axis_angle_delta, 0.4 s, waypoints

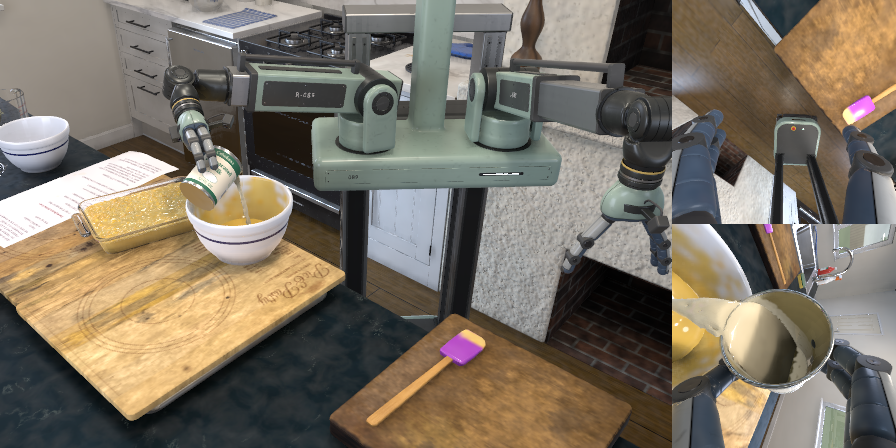R 398 -504 256, 83 31 -46, 47 6 88, 66, tips 0 -46 146, 12 38 146, -12 37 147. L 683 169 231, 0 0 -100, 0 -100 0, 126, tips 0 75 145, 12 -74 147, -12 -74 147. Camera 1475 -315 805, -85 4 -52, 5 100 0

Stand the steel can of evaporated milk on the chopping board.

right position: 0.0 -0.4 -0.2; rotation: 0.56 0.77 -0.29 13.5; gripper: 5.2; thumb: 0.0 2.2 -0.3; index: 0.0 -1.7 -0.3; middle: 0.0 -1.9 -0.3
left position: 0.1 0.1 -0.1
